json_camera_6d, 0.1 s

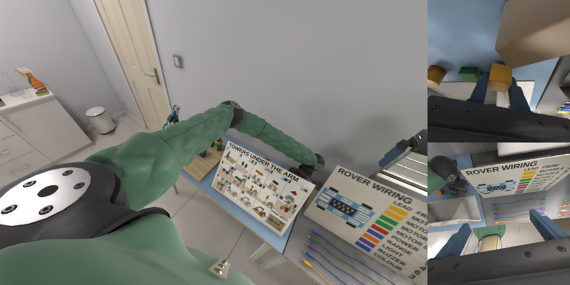R 568 83 416, 1 72 70, 84 38 -40, 110. L 412 260 817, -44 78 44, 46 62 -64, 34. Base. Head 33 44. Camera 1512, -1 -72 -70
{"right": {"position": [0.568, 0.083, 0.416], "rotation": [0.546, -0.587, 0.597, 0.838, 0.376, -0.396], "gripper": 0.110}, "left": {"position": [0.412, 0.260, 0.817], "rotation": [0.773, 0.073, 0.630, 0.460, 0.619, -0.637], "gripper": 0.034}, "base": [0.000, 0.000, 0.000], "head": [0.578, 0.767]}

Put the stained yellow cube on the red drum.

{"right": {"position": [0.568, 0.083, 0.416], "rotation": [0.546, -0.588, 0.597, 0.838, 0.375, -0.397], "gripper": 0.110}, "left": {"position": [0.401, 0.237, 0.806], "rotation": [0.769, 0.070, 0.636, 0.468, 0.616, -0.634], "gripper": 0.024}, "base": [0.000, 0.000, 0.000], "head": [0.577, 0.767]}
